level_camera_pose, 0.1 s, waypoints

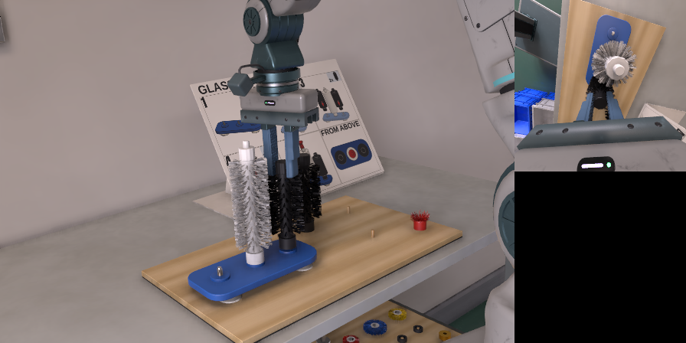R 21 262 861, 0 100 0, -84 0 54, 23. Camera 434, -2 29 96, 100 7 0
R505566465500600500416500554023

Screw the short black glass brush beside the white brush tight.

R505566465500600500460500592018
